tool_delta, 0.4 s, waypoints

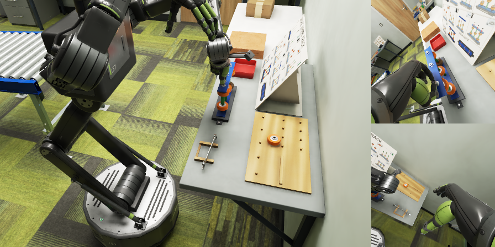R 3 317 707, 0 100 0, 96 0 -27, 96, tips 15 -12 123, 21 106 124, 4 106 125, -13 107 122, -28 104 102. L 125 639 950, 1 100 0, -20 0 -98, 2, tips 17 -34 106, 19 -57 108, 7 -44 66, -10 -42 58, -22 -41 53. Base. Camera 1599, -2 67 75, 100 3 0

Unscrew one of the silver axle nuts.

R499501500500500500500 L502509501500500581499t500498499i501504498m500500500r500500500l500500500 B500500500
